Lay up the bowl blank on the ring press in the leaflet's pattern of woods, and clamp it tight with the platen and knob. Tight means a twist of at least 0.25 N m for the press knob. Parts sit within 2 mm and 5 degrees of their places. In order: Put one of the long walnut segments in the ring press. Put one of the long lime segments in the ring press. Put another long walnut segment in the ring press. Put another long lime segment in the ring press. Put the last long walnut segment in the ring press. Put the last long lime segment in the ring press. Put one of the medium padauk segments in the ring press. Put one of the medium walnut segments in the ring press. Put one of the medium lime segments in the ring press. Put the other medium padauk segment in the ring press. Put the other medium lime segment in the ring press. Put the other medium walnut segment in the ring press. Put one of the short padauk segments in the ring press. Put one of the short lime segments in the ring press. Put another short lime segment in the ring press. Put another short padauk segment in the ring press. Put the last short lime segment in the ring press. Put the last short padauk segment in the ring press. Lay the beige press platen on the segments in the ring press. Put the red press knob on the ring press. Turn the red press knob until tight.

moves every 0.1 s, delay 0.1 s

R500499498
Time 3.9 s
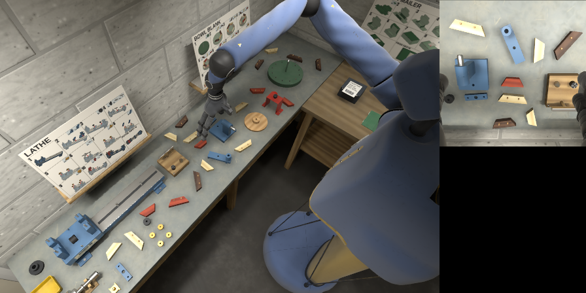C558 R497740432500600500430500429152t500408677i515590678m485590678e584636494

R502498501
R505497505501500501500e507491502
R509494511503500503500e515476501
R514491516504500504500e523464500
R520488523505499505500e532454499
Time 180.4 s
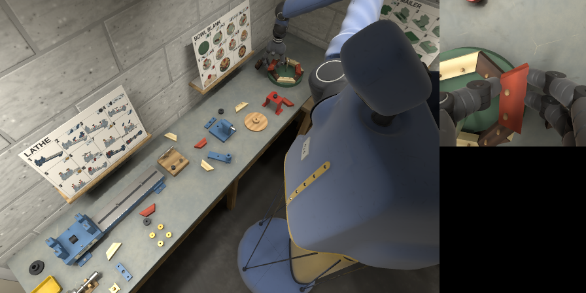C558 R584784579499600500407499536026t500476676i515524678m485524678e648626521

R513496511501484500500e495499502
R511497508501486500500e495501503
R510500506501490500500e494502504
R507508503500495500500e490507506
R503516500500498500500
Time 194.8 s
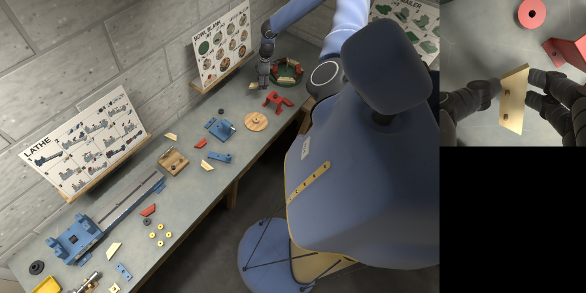C558 R565788545499600500506500400025t500476675i515525677m485524677e633617525

R528492517500518500500e515495493
R529493517500518500500
R530493518500518500500
R531494519500518500500
R534494520500518500500
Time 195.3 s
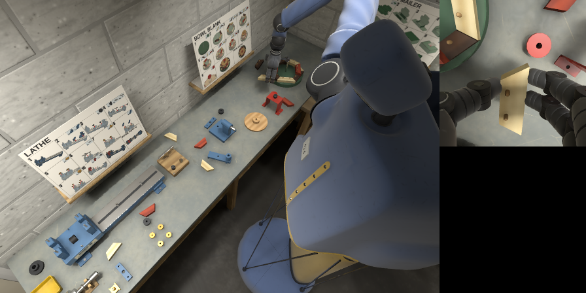C558 R579785555499600500475500403025t500476675i515525677m485524677e640613522

R536495521500518500500e514500494
R536495521500517500500
R535496521500515500500
R530498517500512500500
R524500513501509500500
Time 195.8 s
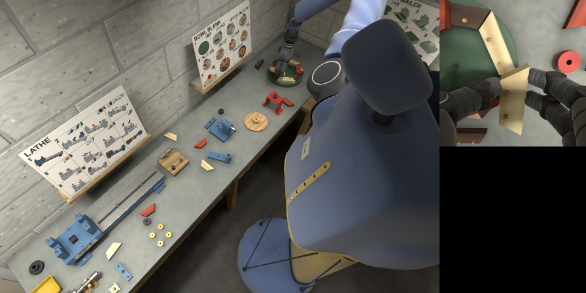C558 R598783566499600499446499416025t500476675i515525677m485524677e648611517

R513508508501505500500
R505515503
R499515501
R499510499
R499505498
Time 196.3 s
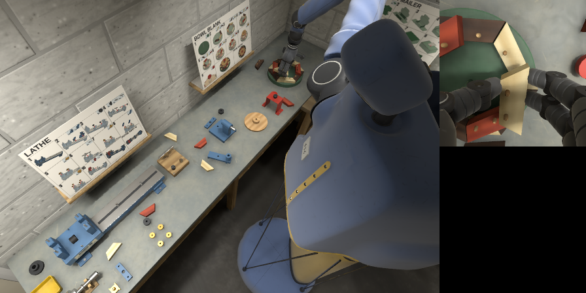C558 R603790570499600500441499419025t500476675i515525677m485524677e647614519

hold
hold
hold
hold
R499499499
R498499499e498508503
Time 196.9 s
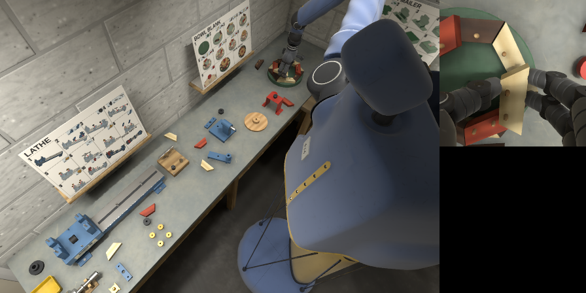C558 R603791570499600500441499419025t500476675i515525677m485524677e647615519

hold
hold
hold
R500499500
R500501500
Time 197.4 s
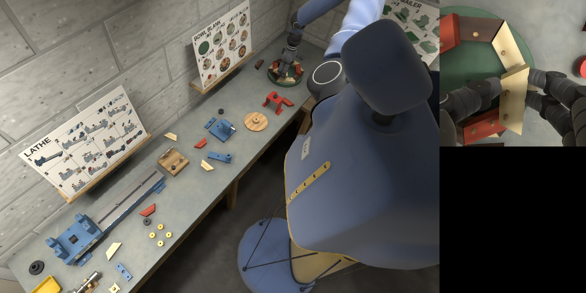C558 R603791570499600500441499419025t500476675i515525677m485524677e648615519

R500503499
R500504499
R500503500
R500503500
R500503499
